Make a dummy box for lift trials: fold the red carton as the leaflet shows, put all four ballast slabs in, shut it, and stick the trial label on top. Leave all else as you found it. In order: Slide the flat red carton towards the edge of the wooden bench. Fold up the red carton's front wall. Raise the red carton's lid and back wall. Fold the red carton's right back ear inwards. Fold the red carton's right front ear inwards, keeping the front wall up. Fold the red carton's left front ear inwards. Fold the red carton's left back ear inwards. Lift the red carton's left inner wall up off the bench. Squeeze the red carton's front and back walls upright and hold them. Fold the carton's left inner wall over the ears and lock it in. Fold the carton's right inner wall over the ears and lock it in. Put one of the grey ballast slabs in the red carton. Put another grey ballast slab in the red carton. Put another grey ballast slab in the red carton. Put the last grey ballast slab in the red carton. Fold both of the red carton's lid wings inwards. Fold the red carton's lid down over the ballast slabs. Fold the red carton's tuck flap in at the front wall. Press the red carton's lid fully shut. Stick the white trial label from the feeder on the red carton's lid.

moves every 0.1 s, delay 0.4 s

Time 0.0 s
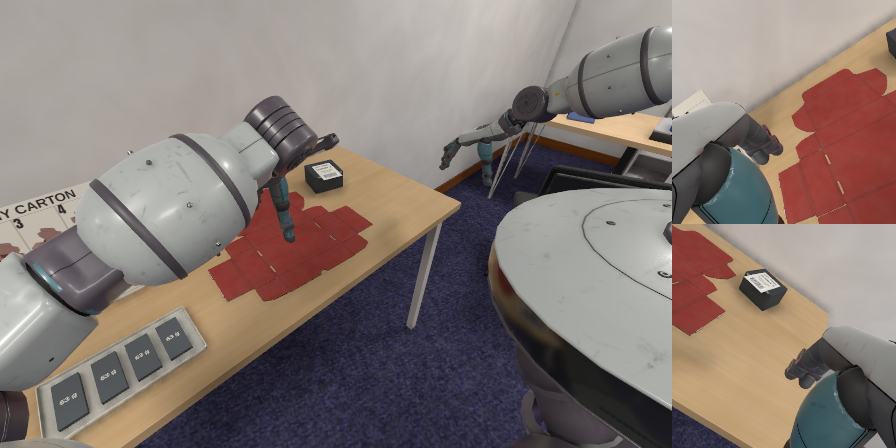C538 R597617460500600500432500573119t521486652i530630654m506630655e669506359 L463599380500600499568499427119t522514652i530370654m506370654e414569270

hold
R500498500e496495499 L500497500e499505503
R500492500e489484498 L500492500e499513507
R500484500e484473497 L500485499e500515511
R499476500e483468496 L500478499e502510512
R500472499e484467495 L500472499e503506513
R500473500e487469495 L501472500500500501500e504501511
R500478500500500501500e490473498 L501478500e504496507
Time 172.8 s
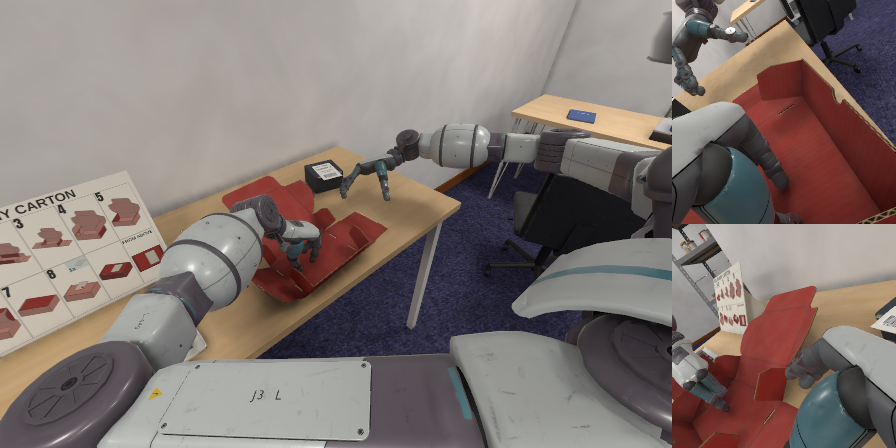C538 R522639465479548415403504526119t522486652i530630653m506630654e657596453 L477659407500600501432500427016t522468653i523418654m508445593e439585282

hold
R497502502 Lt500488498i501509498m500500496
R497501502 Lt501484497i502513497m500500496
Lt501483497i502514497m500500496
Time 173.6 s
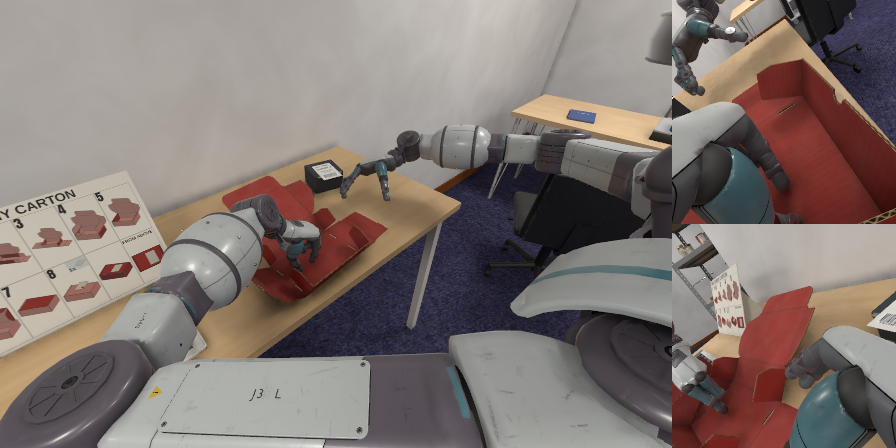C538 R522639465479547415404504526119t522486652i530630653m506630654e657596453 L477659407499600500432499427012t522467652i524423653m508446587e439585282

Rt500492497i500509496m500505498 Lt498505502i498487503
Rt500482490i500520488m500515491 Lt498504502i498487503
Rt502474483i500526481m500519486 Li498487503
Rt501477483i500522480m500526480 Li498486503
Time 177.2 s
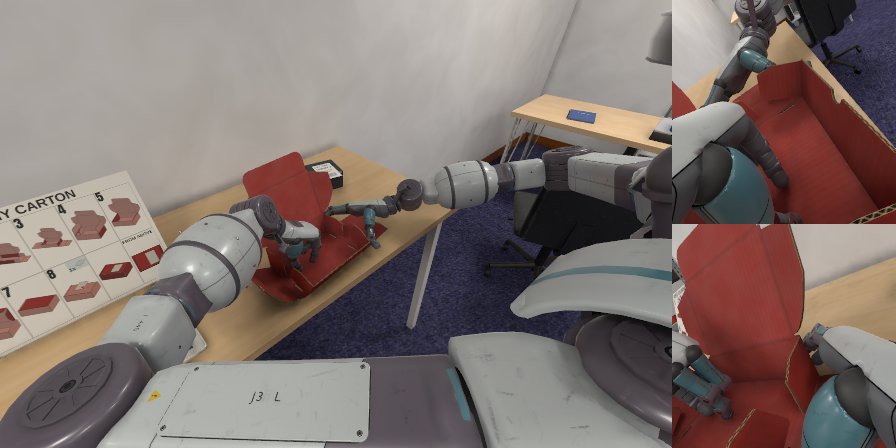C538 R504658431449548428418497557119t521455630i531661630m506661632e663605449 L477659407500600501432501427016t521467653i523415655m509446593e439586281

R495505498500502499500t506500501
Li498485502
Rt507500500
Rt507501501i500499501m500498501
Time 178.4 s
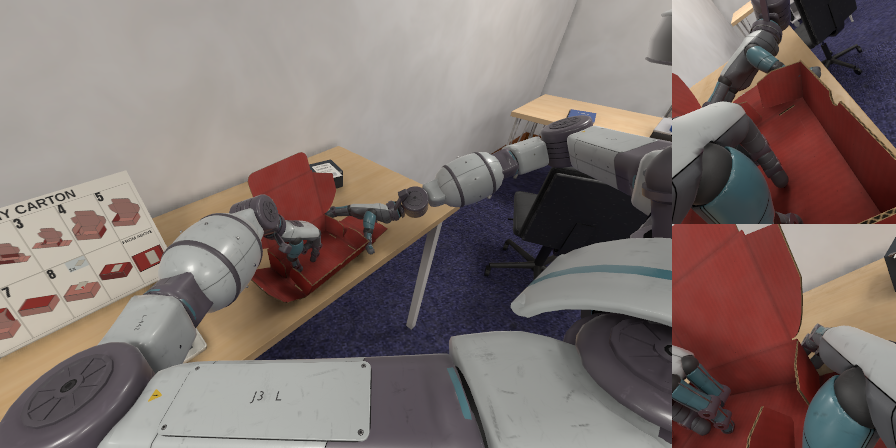C538 R503657429440547435427500568119t516459634i530659631m505656638e659589455 L477659407500600501432501427017t521468654i522415656m509446593e439586281

R495501500499502498500t506499498i500497502 Li498488501
R495501500i500499501m500496502 Li498489501
Rt506502502
hold
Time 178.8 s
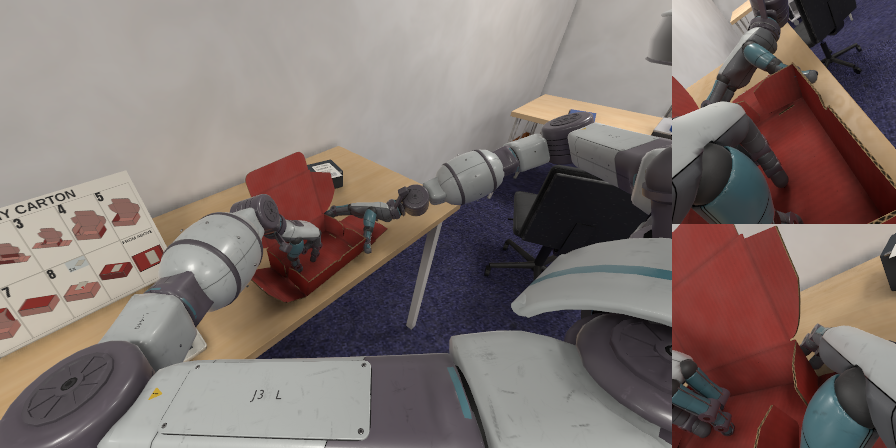C538 R503656430440546435427502569119t516466640i530659631m505655638e659587455 L477659407500600500432500427017t521468654i522415656m509446593e439585281

Lt498505500i499490501
Li499491501
hold
hold
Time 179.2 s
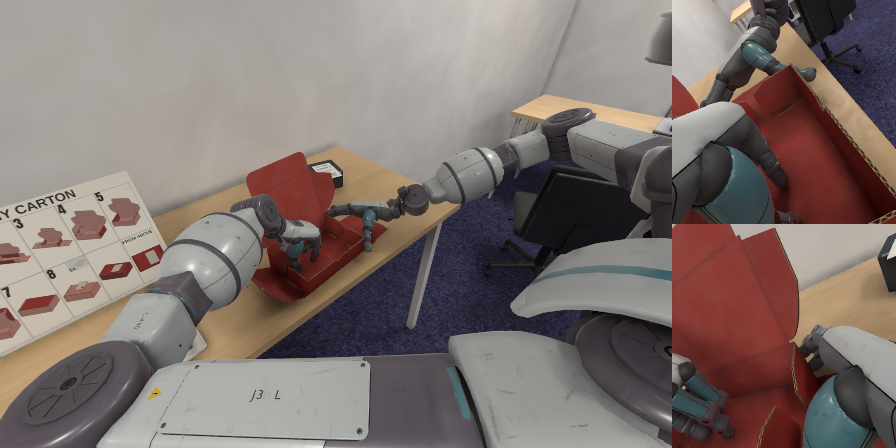C538 R503656430439547436428503570119t517465637i530657632m505654639e658585456 L477659407500600500432500427017t521468654i522415655m509446593e439585281

R495502501499500498500 Lt498503501i499491501
R496501502499498498500
R496501502499497499500 Lt498502500
R496502503
R495502503t501502501m502497501 Li498493500
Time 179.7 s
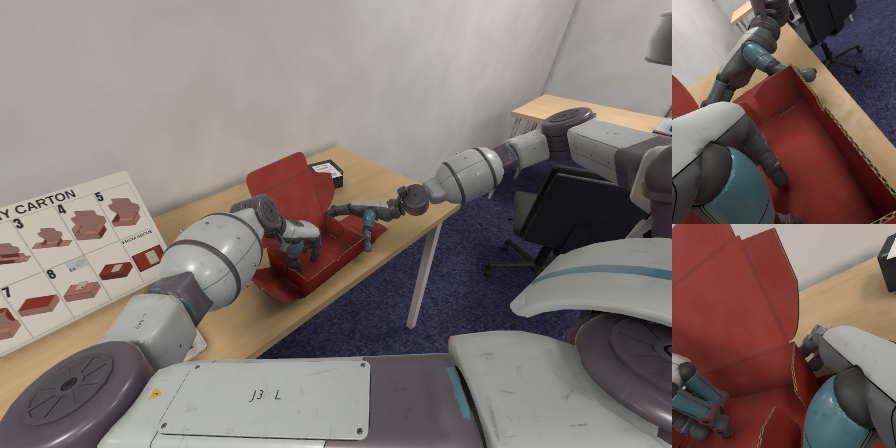C538 R503656430439547436428503570119t517465637i530657632m505653639e658585456 L477659407500600501432501427018t521469653i523415655m509446593e439585281

R494502503500499499500t500502501 Li499493501
R494502503t499502501
R494502503 Lt498502501i499494501
Li499495501
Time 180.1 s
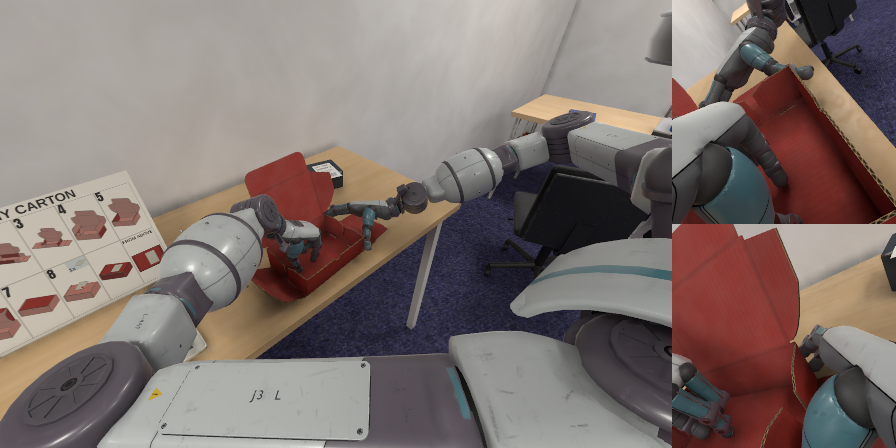C538 R503656431441547434427504568119t520465638i530657632m505653639e659587455 L477659407500600501432501427018t521469653i523415655m509446593e439585281

Lt497501501
Rt500501501i500499501
Li499496501
Rt499501501 Lt497500501
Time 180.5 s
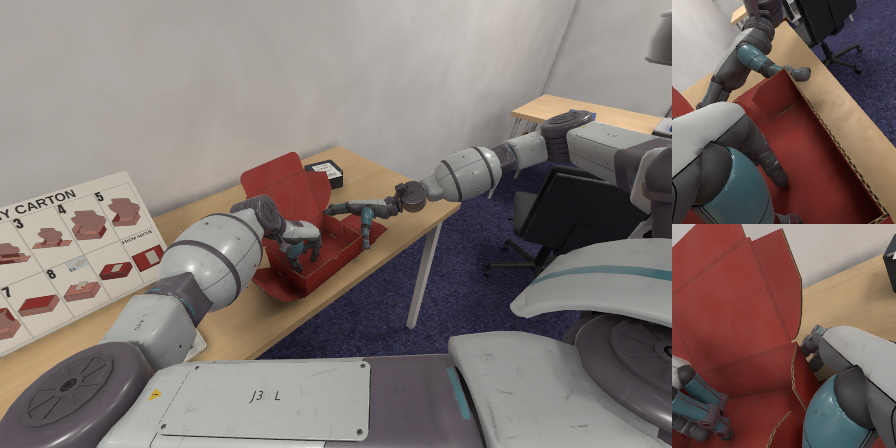C538 R502656431442547434426504568119t519466638i530657632m506652639e658587455 L477659407500600501432501427018t521469653i522415655m509446593e439586281

Ri501498501 Li499497501
Rt499502502
Rt499503502i501497501
Li499498502
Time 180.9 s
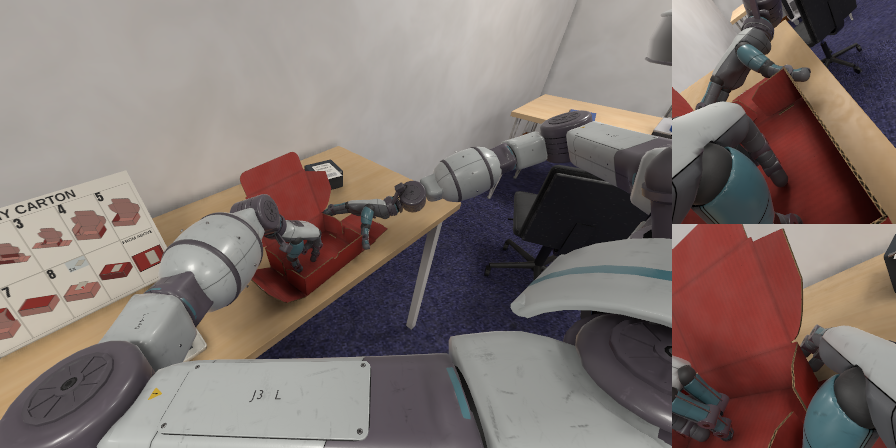C538 R502655431442547434426504567119t519466638i530657633m506652639e658587455 L477659407500600500432500427018t521468653i522414655m509446593e439585281

Rt500504502i500497502
R498503501t500504502m501498501 Li500498501
R499503500t500504502i500497502 Lt498499500
R499503500t499504503i500497502 Lt498499500i500498500
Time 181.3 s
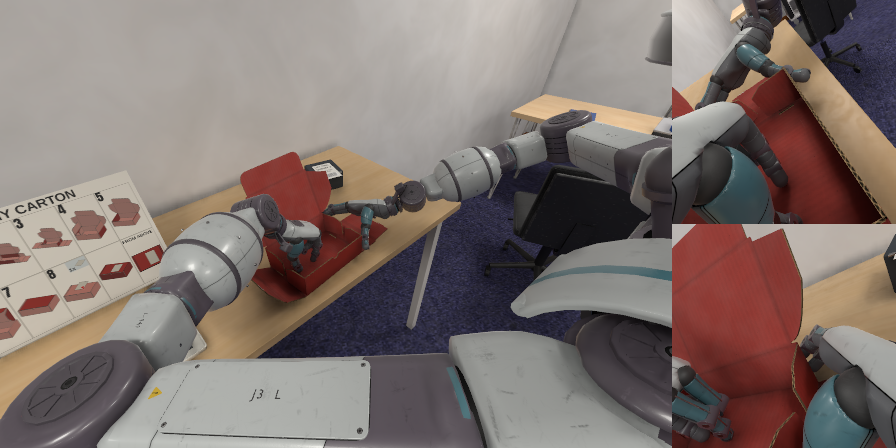C538 R502655431442547434426504567119t518467639i530655633m506652639e658587456 L477659407500600500432500427017t521468654i522415655m509446593e439585282

R499503500m500497501 Lt498499500
Ri500498502 Lt498498500
Ri500498502
Ri500497502m500496502
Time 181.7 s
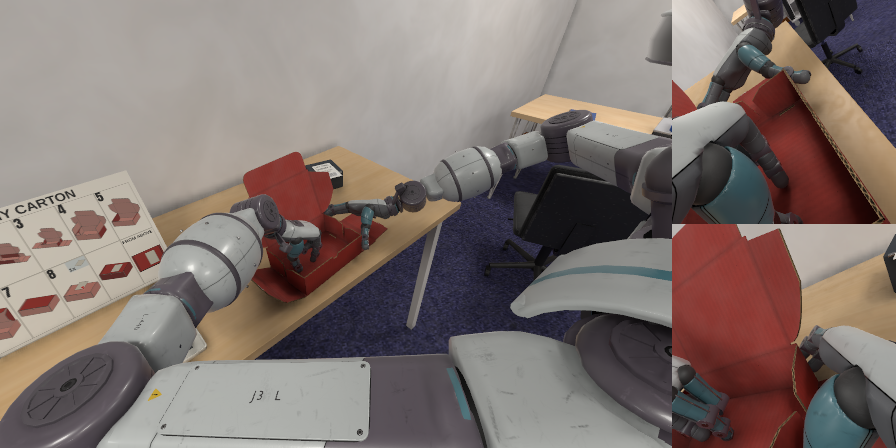C538 R502655431442547434426504567119t518469640i530654634m507651640e658586456 L477659407500600501432501427017t521468654i523416656m509446593e439585281

Rt500501501 Li500499500
Rm500496502
Rt500501501i501498501m500496502 Lt498497500
Ri501498502 Li499500500
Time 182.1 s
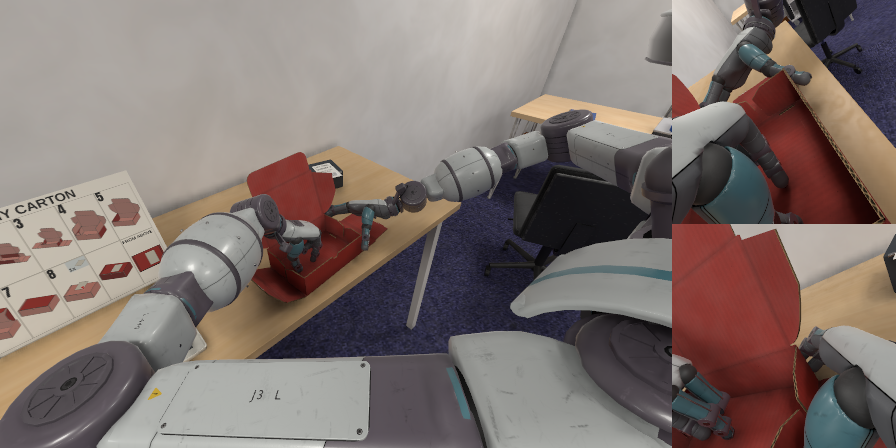C538 R502655431442547434426504567119t517472643i530652636m506651640e658586456 L477659407500600500432500427017t521468654i523416655m509446593e439585281

Rt500502501i500498502m500496502 L498514498t498500500i499497500
Ri500497502 L498492498t498504499i499493499e499493496
Rm500495503 L499468499t499508499i499492499e497483495
Rt501503501 L500446500i499495500e496475494
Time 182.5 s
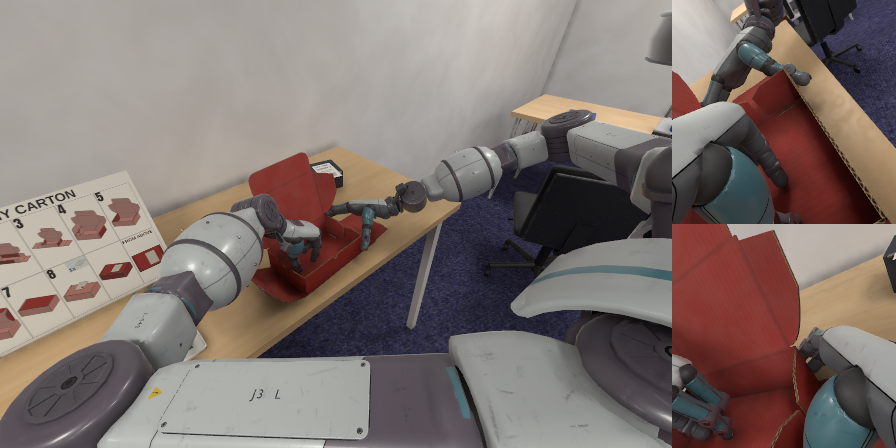C538 R502655431442547434426504568119t517472643i530650637m506650641e658586456 L477659407500600500432500427017t521468654i523415655m509446593e439585282

Rt500504502 L500440496t501504500i500499500
Ri500498502 L496442492
Rt499504502i500497502m500496502 L487453483501498499500t501500500i500502500
L476472469502496498500e500487459
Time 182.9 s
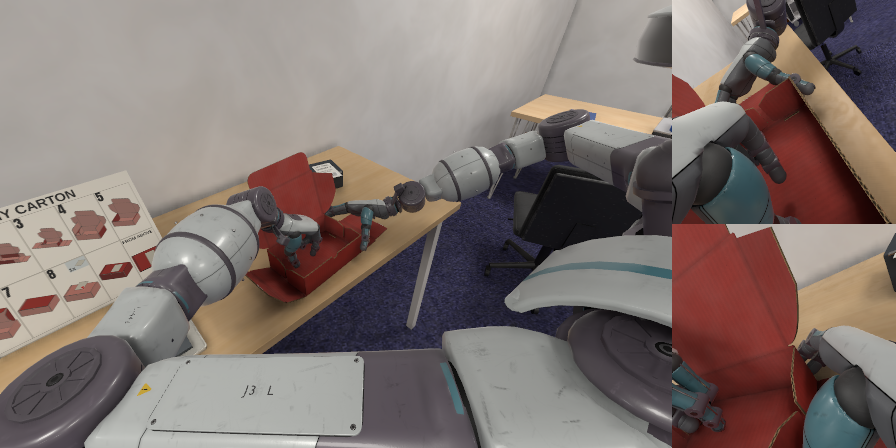C538 R502656432442547434426504567119t517472643i531648639m507648642e658586456 L477654407500600500432500427023t520471653i522410654m509446593e438582281

Rt500505502i500497502 L468488456503494497500e503492444
Ri500497502 L465496450503494497500e507498440
Ri500497502 L465499450503494497500e510500441
Ri500496502m500496502 L464502452502494497500e512498444
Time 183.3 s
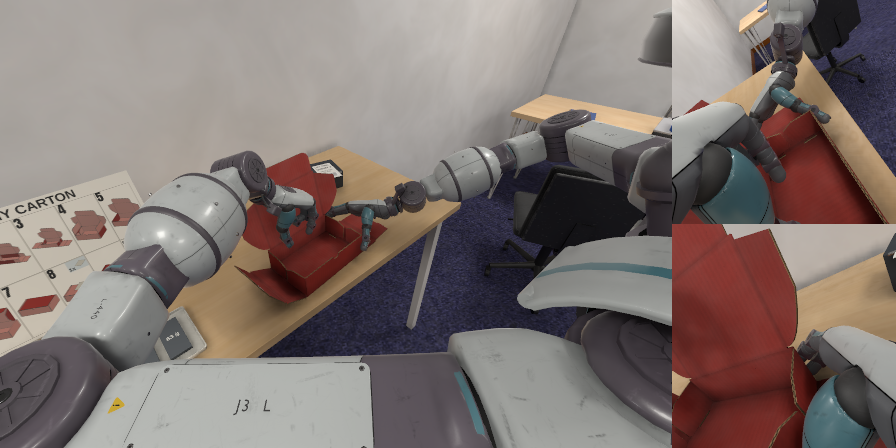C538 R502656431442547434426504567119t517472644i531647640m506648643e658586456 L475631404500600501432501427027t521475653i522408654m509446593e437574275

L465503452502494497500e514497446
Rm500495502 L465501452503494498500e516495449
Rt500505502 L467508454503495498500e516495455
L471522461502495498500
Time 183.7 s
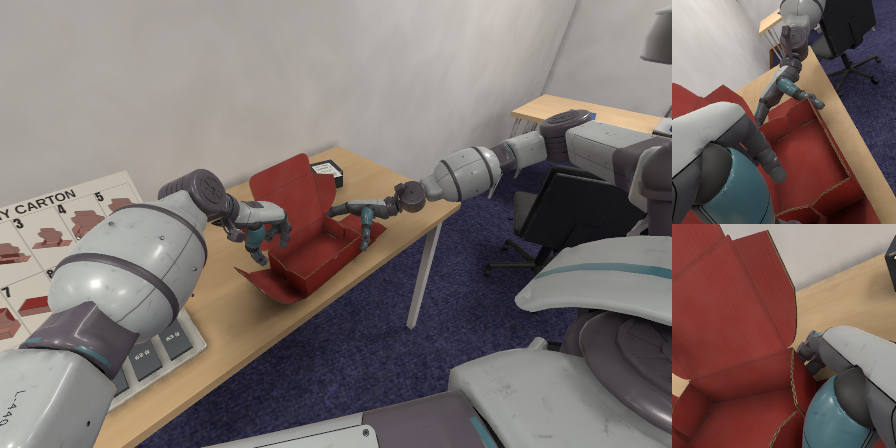C538 R502656431442547434426504567119t517473644i531646641m507647643e658586455 L459627383504600507440508421027t521475653i522409655m509446593e439572252

L480538473
L490551487500498499500
L497547498
Rm499496501 L500528501
